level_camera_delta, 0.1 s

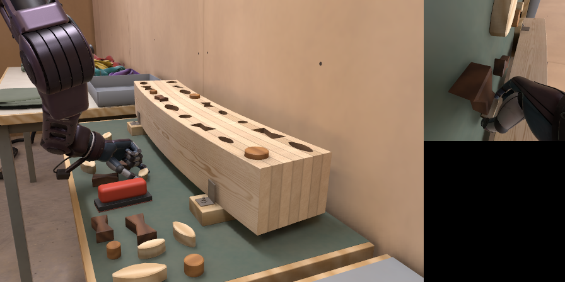R -159 350 824, 80 59 -14, 17 0 98, 26, tips 13 13 104, 12 66 105, 5 37 54, -9 36 48, -18 34 44. Base. Camera 1126, 0 31 95, 100 -1 0

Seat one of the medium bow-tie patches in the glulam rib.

R500500500500500500486t499500500i501500500m500500500r501499501l500500501 B500500500
